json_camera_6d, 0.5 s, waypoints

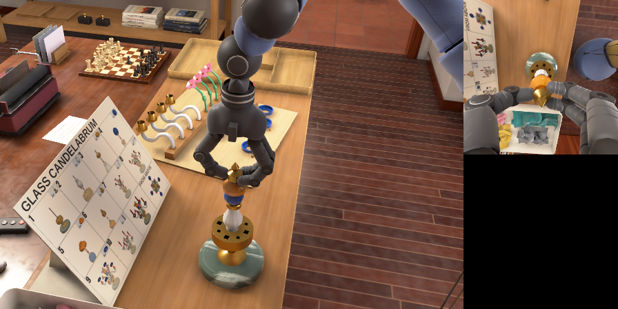R 4 48 956, -3 81 59, 98 13 -12, 19, tips 0 -22 158, 15 19 159, -15 20 160. Base. Camera 861, 3 -80 -59
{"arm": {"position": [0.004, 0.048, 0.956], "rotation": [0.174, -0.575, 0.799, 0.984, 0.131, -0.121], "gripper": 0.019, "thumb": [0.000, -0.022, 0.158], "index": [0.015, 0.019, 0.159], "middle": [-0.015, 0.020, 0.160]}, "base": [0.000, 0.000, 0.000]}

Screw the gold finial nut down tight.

{"arm": {"position": [0.005, 0.047, 0.957], "rotation": [0.898, -0.233, 0.373, 0.438, 0.546, -0.714], "gripper": 0.004, "thumb": [0.000, -0.015, 0.155], "index": [0.015, 0.013, 0.157], "middle": [-0.015, 0.013, 0.157]}, "base": [0.000, 0.000, 0.001]}
